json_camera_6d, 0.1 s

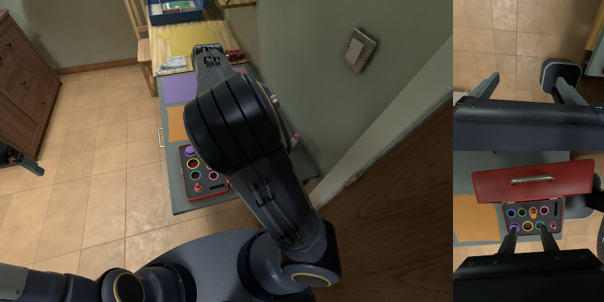R -44 -93 655, -1 56 83, 26 80 -54, 42. L -560 67 514, 0 57 82, 97 -21 15, 110. Base. Head -15 55. Camera 1534, 0 -57 -82
{"right": {"position": [-0.044, -0.093, 0.655], "rotation": [0.965, -0.214, 0.152, 0.263, 0.797, -0.544], "gripper": 0.042}, "left": {"position": [-0.560, 0.067, 0.514], "rotation": [-0.261, -0.791, 0.553, 0.965, -0.215, 0.149], "gripper": 0.110}, "base": [0.000, 0.000, 0.000], "head": [-0.264, 0.961]}

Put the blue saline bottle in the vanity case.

{"right": {"position": [-0.010, -0.115, 0.665], "rotation": [0.965, -0.216, 0.151, 0.264, 0.795, -0.546], "gripper": 0.045}, "left": {"position": [-0.560, 0.067, 0.514], "rotation": [-0.261, -0.792, 0.552, 0.965, -0.214, 0.150], "gripper": 0.110}, "base": [0.000, 0.000, 0.000], "head": [-0.264, 0.961]}
